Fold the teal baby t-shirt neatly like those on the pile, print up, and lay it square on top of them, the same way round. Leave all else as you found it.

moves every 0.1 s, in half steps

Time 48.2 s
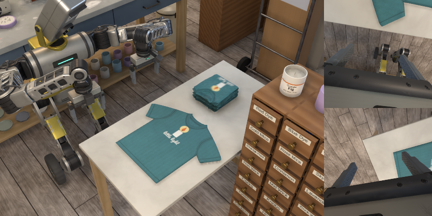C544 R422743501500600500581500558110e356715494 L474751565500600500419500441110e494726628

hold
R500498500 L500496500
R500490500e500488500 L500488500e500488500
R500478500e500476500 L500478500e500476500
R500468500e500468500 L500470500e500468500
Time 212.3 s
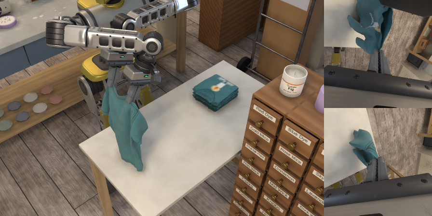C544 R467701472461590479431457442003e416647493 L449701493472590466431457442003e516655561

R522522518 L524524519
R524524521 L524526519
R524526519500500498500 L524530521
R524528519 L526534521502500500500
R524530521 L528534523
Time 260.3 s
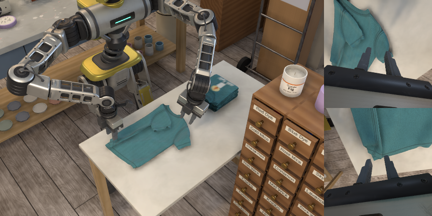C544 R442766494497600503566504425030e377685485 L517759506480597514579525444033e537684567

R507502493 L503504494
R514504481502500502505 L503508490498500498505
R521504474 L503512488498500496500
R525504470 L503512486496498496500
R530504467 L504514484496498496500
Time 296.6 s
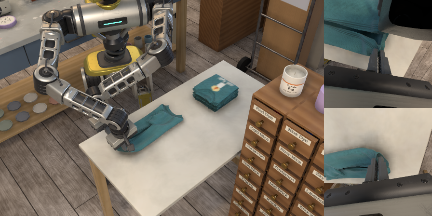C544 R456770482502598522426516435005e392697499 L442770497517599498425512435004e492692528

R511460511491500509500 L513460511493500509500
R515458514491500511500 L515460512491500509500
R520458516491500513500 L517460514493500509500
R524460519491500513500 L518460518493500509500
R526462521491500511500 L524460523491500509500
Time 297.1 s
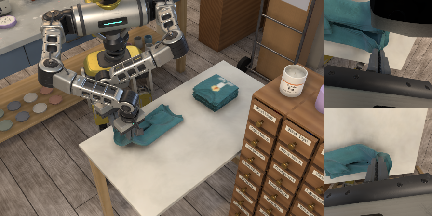C544 R461760486493599514425504434005e398689499 L446759501508599491425501434004e506683529

R526462523489500511500 L527462527491500509500
R530464525489500511500 L529466529493500509500
R533468528491500513500 L531470527493500509500
R533472528491500513500 L533474528493500509500
R531476529491500511500 L536478526493500509500
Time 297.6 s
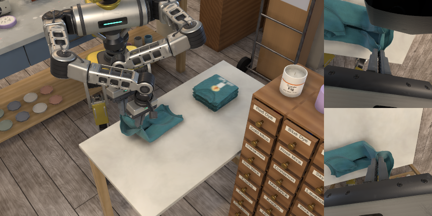C544 R470750494480598503425487435005e410682501 L455749509498598482425487435004e522676534

R531482529491500509500 L537482528493500509500
R533486528493500507500 L535486528493500507500
R534490526495500506500 L533490528495500506500
R532492525495500506500 L529494527495500506500
R530496525495500506500 L528498525495500506500
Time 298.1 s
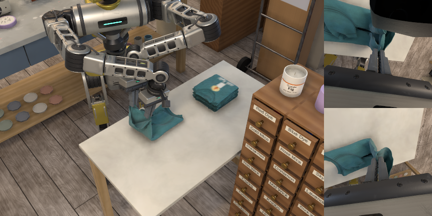C544 R478747501474597498426479436005e422680506 L463746516492597477426478436004e536674542

R530498525496500504500 L526500523498500504500
R526500523496500504500 L524500519498500504500
R520500518496500504500 L520500516
R515500516 L516500516498500502500
R511502511498500502500 L511500513498500502500
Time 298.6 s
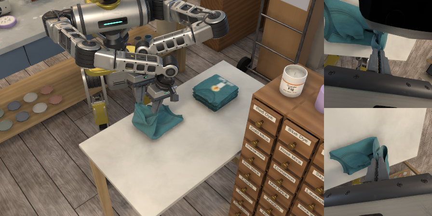C544 R485746507471596494427474437005e430680511 L470746522488596474427474437004e545675548

R505502507 L505502509
hold
hold
hold
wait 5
B500500501
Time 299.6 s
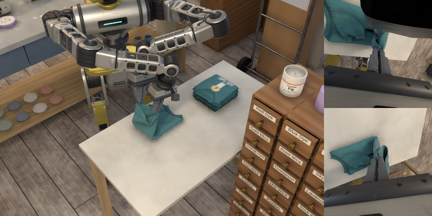C544 R485747507471595493427473437005e431680512 L470747522488596474427474437004e545675549

B500500502
R498500500 L498500498 B500500503
R496500498 B500500504
R496500498 L496500500 B500500505
R496500498500502500500 L496500500500502502500 B500500506
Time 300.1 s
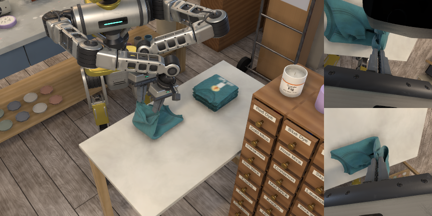C544 R486747508471595493428473436005e431680512 L471747523489596473428474436004e546675550

R494500497 L494500497 B500500507
R492500495500502502500 L494500497500502500500 B500500507
R490500495500504500500 L492500497500504500500e489492493 B500500508
R490500495 L492500497500504500500 B500500509
R490500495500502500500 L492500497 B500500511
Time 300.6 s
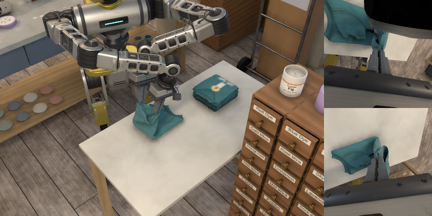C544 R487747508471595493428473435005e432680510 L471747523488596473428473435004e546674552

R490500495500504502500 L492500495500504500500 B500500511
R487500493 L490500495 B500500512
R485500490500504500500 L486500495500504500500 B500500513
R485498492500506500500 L486500495500506500500 B500500514
R485498492500506500500 L486498495500506500500 B500500514
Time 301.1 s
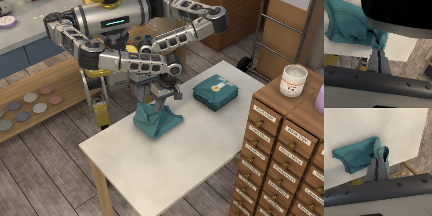C544 R487746508470595493429473435005e433679508 L472747523489596473429473435004e546675555

R483500490500506500500 L487498493500506500500 B500500515
R483502490 L485500492500506500500 B500500516
R481500490500504500500 L484500494500506500500 B500500516
R481500490500506500500 L483500492500506500500 B500500517
R479500488500508500500 L483500492500506500500 B500500518
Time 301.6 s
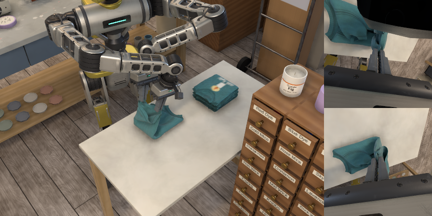C544 R488747509470595492430473434005e434679504 L473746523489596473429474435004e545675559

R479500488500508500500 L483500492500506500500 B500500519
R479500488500508500500 L483500492500506500500 B500500519
R477500488500506500500 L481500492500506500500 B500500520
R475500487500506500500 L479500492500508500500 B500500520
R475498487500508500500 L479500490498508500500 B500500521
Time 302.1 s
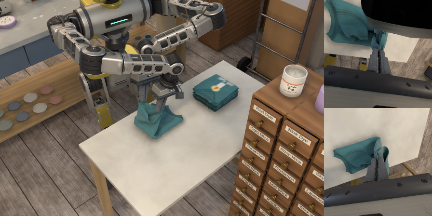C544 R489747509471595492430473434005e436678500 L473746524489596473430474434004e544675563

R475498487500508500500 L479500490498508502500 B500500521
R475500485500508500500 L479500490500508502500 B500500522
R473500485500510500500 L479500490500508500500 B500500522
R473500485502508502500 L477500490500508500500 B500500522
R471500485502508502500 L477500490500510500500 B500500523
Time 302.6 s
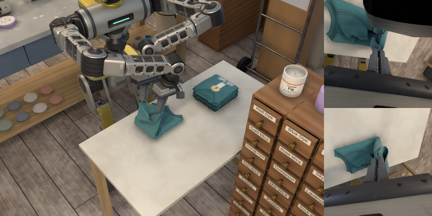C544 R489746509470595493431473433005e438677495 L473746524489596473430473434004e543676568

R471500485500510500500 L477500490500510500500 B500500524
R471500485500510500500 L477500490500508500500 B500500524
R472500483500508500500 L475500489500508500500 B500500523
R472500483500508500500 L475500489500510500500 B500500524
R470500483500510500500 L475500487500510500500 B500500524
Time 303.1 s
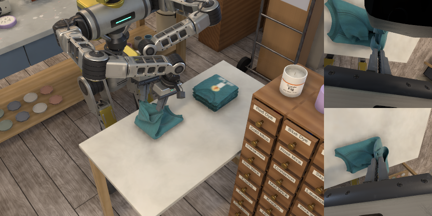C544 R490746509471595492431473433005e440676491 L474747524489596473430473433004e541677573

R469500485500510500500 L475500489500510500500 B500500524
R470500483500510500500 L475500489500510500500 B500500524
R472500483500510502500e473490487 L475500489500508500500 B500500525
R472500483500508502500 L475500487500508500500 B500500525
R470500483500508500500 L475500487500510500500 B500500525
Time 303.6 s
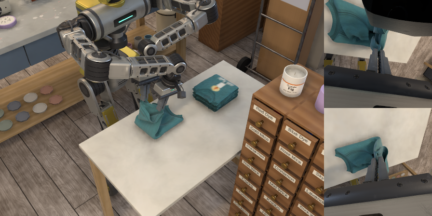C544 R490746510470595492431473433005e442675487 L474747524490596473431474433004e539677577

R468500483500510500500 L475500487500510500500 B500500524
R470500483500510500500 L473500487500510500500 B500500524
R470500483500510500500 L475500489500510502500 B500500525
R472500483500510500500 L475500489500510502500 B500500525
R472500483500510500500 L475498487498510500500 B500500524
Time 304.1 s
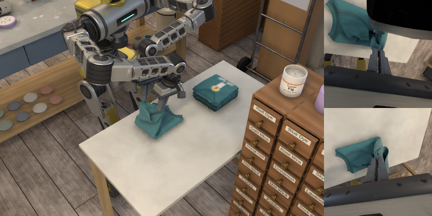C544 R490747510471595492431473433005e444674483 L474747524489596473431473433004e536679582

R470500483500510500500 L473500487498510500500 B500500523
R470500483500510500500 L475500487500508500500 B500500523
R470500483500510502500 L475500489500508500500 B500500523
R471500485500508502500 L475500489500510500500 B500500523
R471500485500508500500 L477500490500510500500 B500500523
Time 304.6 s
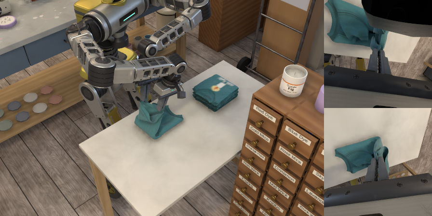C544 R490747510470595492431473433005e446674479 L474747524489596473431473433004e533679586

R471500485500508500500 L477500490500508500500 B500500523
R471500485500508500500 L477500488500508500500 B500500522
R474500483500510500500 L477500490500510500500 B500500521
R474500483500510500500 L477500490500510500500 B500500521
R473500485500508500500 L477500490500508500500 B500500520
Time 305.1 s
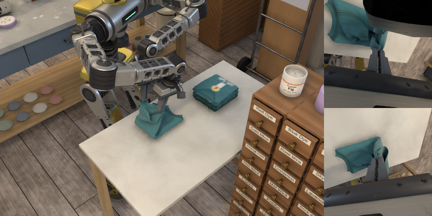C544 R490747510471595493431474433005e448675476 L474747524489596473430473433004e530680590

R473500485500508502500 L479500490500508500500 B500500520
R473500485500508502500 L477500490500508500500 B500500519
R475500487500508500500 L479500490500508500500 B500500518
R477498486500508500500 L481500492500506500500 B500500518
R477498488500506500500 L481500492500506500500 B500500518
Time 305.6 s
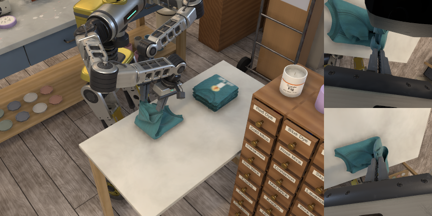C544 R490746509470595493430473433005e449675474 L474747524489596473431474433004e526681592

R479500488500506500500 L481500492500508500500 B500500517
R479502488500508500500 L483500490500508500500 B500500515
R479500488500508500500 L483500490500506500500 B500500515
R479500490500506500500 L483500492500506500500 B500500514
R481500490500504500500 L484498494498506500500 B500500514
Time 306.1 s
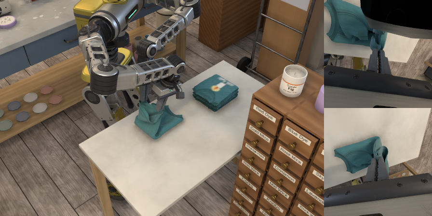C544 R489747509471595493430474434005e449676472 L473747524489596473430474434004e523682594

R483500490498506500500e482494496 L484500494498506500500 B500500513
R483500490498506502500 L487500493500506500500 B500500512
R483500490500504500500 L487500493 B500500511
R485500490502504500500 L486500495500504500500 B500500510
R487500493500504500500 L488500495500506500500 B500500509
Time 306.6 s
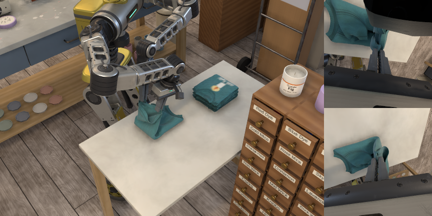C544 R489747509471595493430473434005e449676471 L473747524489596473430473434004e521682596

R487500493500504500500 L490500495 B500500508
R489500493500504500500 L490500497500504500500 B500500508
R490500495500504500500 L490500497 B500500507
R490500495 L492500495500502500500 B500500506
R490498495500502500500 L492500495500502500500 B500500505
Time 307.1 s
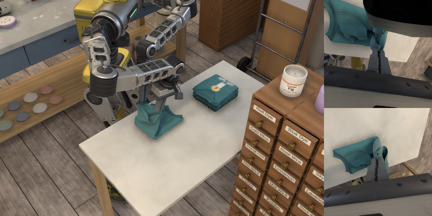C544 R488747509471595493430473434005e448676470 L473747523489596473429474434004e520683596

R492498495 L494500497500502500500 B500500504
R494500497500502500500 L494500497500502500500 B500500503
R494500497 L496500498500502502500
R496500498500502502500 L496500500
R496500498 L496500500500502500500
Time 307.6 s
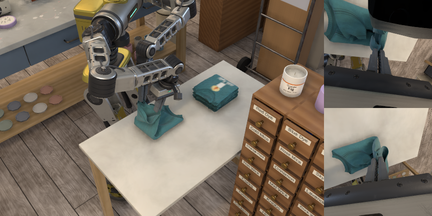C544 R487746508470595493429473435005e447677470 L472747523488596473429473435004e519683596

hold
hold
hold
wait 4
R508500505498502500500 L507502507500502502500
R515502512498504502500 L515504512498502502500
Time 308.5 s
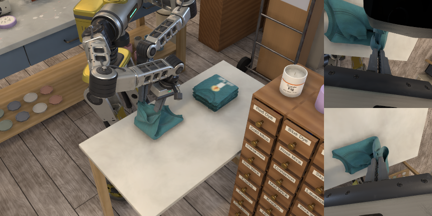C544 R488746509470595493428472436005e448677470 L473747524487595473428473436004e520683597

R518506516498504504500 L518506516496502504500
R520508518496502504500 L520508520495500506500
R524510521495500506500 L526510525497500506500
R528514525495500506500 L529514527495500506500
R529518527495500506500 L529518529495500506500
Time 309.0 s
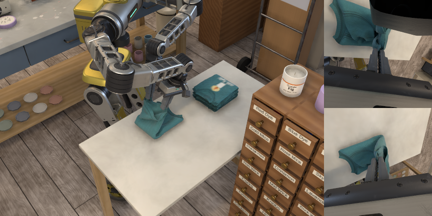C544 R495750515465593490429466438005e461676474 L479750530483593469429466438004e527686606

R529520529495500506500 L529522531495500508500
R529524527493500505500 L527526527493500507500
R525530527493500507500 L526532525493500507500
R522534522493500507500 L524534523495500508500
R520538518493500507500 L522536520495500508500
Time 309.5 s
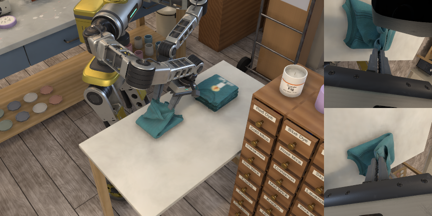C544 R501756521459590484431459440005e476680482 L486757537477590464432459440004e533692618

R518540516495500506500 L520538516493500505500
R515538514495500506500 L518538516493500505500
R511536511493500505500 L513536513495500506500
R509534509493500505500 L509534507495500506500
R508532505496500504500 L506532505495500506500
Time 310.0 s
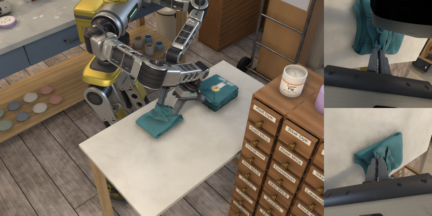C544 R505768525453586479434450443005e486687490 L490768541471587459435451442004e535700626

R506530501498500504500 L504528504495500506500
R502524500498500504500 L502522502496500504500
R500518502 L502518500
R500510502 L502510500
hold
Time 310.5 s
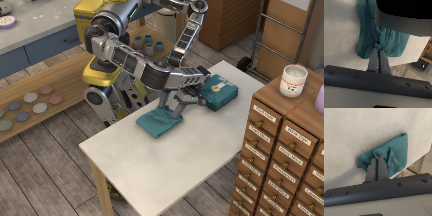C544 R506773525452585478435448444005e488690493 L491773541469585457436448444004e535705628

hold
hold
R500500500498500502512 L500500500500500502512
hold
R500500500500500500500 L500500500
hold
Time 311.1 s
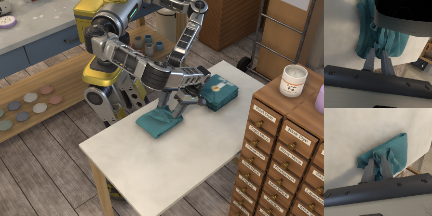C544 R506773525451584477436448444017e489691494 L491773541469585457436448444016e535705628

L500500500
R506500505 L503500506500500498500
R511500509502500498504e511494511 L509500511500500498504
R513498513e513494513 L513498511
R513494511e507498509 L513496509502500498500
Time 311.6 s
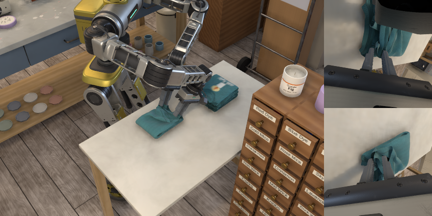C544 R508773527452585478435449444021e490690495 L493773543469585457436448443020e536705630

R513494511502500498500 L513494509502500498497
R511496511 L513496509502500498490
R507494509502500496500 L509494507502500496503
R503490506505500494503 L506490505505500494514
R502488502509500491500 L502488502509500491500
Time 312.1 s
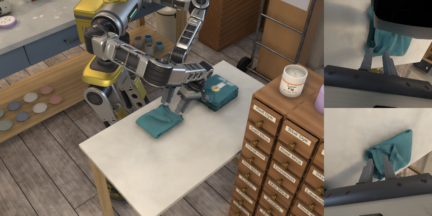C544 R510770530455587481434453442024e490689496 L496771545473588460434453442024e536701631

R502486502511500487504 L500486500511500487503
R502482502511500487500 L502484500511500487500
R504480502511500487503 L504480502511500487503
R504478502511500487500 L502478502511500487500
R502476502509500489500 L500476500511500489503
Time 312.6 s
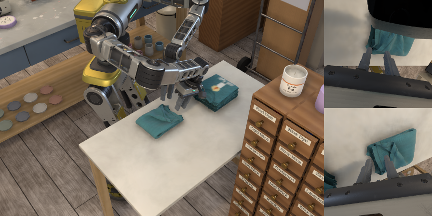C544 R511766530466593490429467438031e484685488 L496766546483594469429467438030e536694624

R500476502509500489500 L500476500509500491500
R502480502509500491500 L502480500507500491500
L500488500505500494500
R500498500502500498506 L500496500502500498500
R500500500500500500500
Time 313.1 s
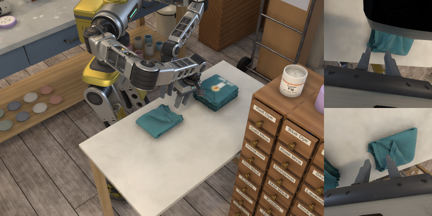C544 R511762531472596496427476436037e480683485 L496762546489596475427475436033e535689620

R500500500500500500496
hold
hold
R491502493500500498500 L498500502
R483504486501502494500 L497500506500500500504
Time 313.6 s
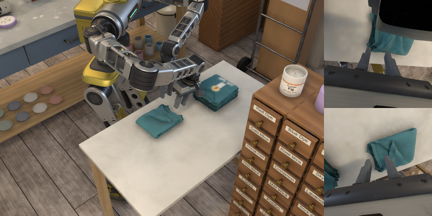C544 R510762530473596496427477436033e479683484 L496762546489596475427475436033e535689620

R480506482503502492500 L497500508500500498500
R476506479503502490504 L497502508
R474510477503502488500 L499502508500500498500
R472512477503502488500 L497500510
R474514479503504486500 L497500510502500498500
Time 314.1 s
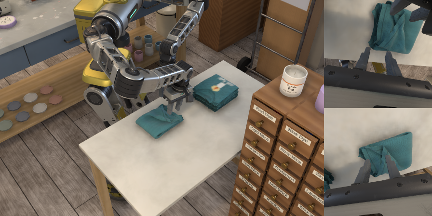C544 R503764524484599499423487437037e467683477 L495762548491596475427477436037e535688622

R478516482503504486503 L497502512
R482518484503502486500 L495502514500500498500
R485518488503502486500 L495502514500500498500
R491518493503504490500 L495502512502500498500
R494518497503504494500 L495502512502500498500
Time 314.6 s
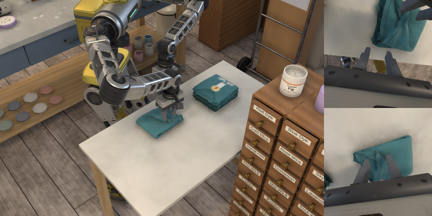C544 R499769521495600503420498440040e456686472 L494762552493597476427479436037e536688622

R496520498500502496500 L497502510500500498500
R496520496 L499500510
R498518498500502498500 L499500508500500498500
R500518500500502498500e504500500 L499500506
R502516500500502498500
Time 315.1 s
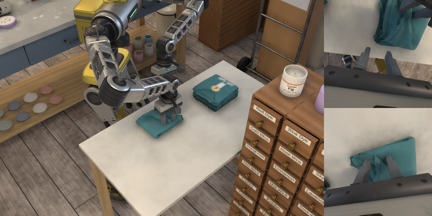C544 R498775520498600503419500441040e455688472 L493763554494597476426480436037e536687623

R502512500498502498494
R502508500
R504502502500500500492
R504500502
R504500502500500500495
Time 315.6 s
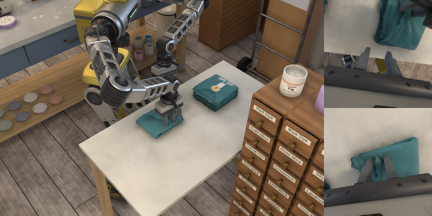C544 R499776520498600502419500442028e456688472 L493763554494597476426480436037e536687623

R504500502
R504500504500500500494
R504500504
R504500502500500500494
R504500502
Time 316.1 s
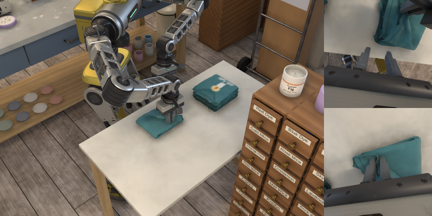C544 R500776521498600502419500442011e458688473 L493763554494597476426480436037e536687623

R504500502500500500497
R504500504
R504500504500500500495
R504500502
R504498500
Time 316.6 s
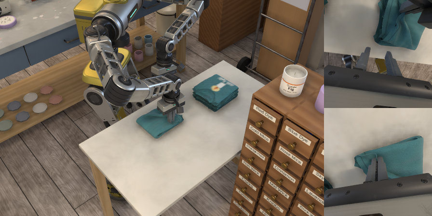C544 R501776522498600502419500442003e459688473 L493763554494597476426480436037e536687623

hold
R502500500
hold
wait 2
R500494502500500502500
R500488502498498504500
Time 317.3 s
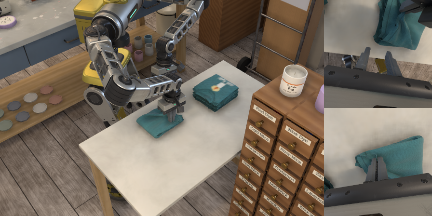C544 R502776522497600502419499442003e460688473 L493763554494597476426480436037e536687623

R502484504497498506500
R501482506497498508500
R503484506495498510500
R505488507495498510500
R505492511495496512500
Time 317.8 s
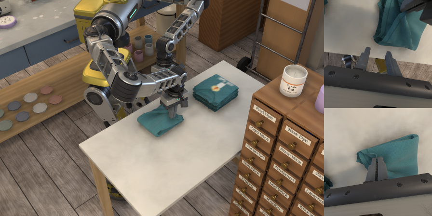C544 R502771524489599498421490440003e465686475 L493763554494597476426480436037e536687623

R505496513493496513500
R505500515493498513500
R504500519492498515500
R504500519490496515500
R504504517491496513500
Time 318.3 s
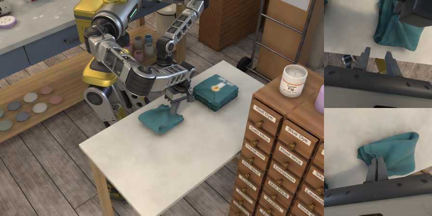C544 R504771529476596489425474439003e476687482 L493763554494597476426480436037e536687623

R505506515493498513500
R503506512493498513500
R501508510493498511500
R501510508493498511500
R501508506495498510500
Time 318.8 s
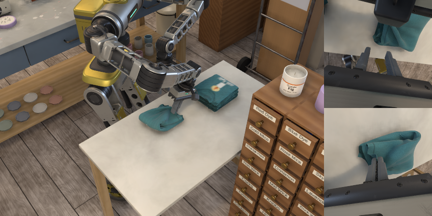C544 R504773532465592482430462440003e485689489 L493763554494597476426480436037e536687623

R502506504495498508500
hold
hold
R500500500
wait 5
R500498496
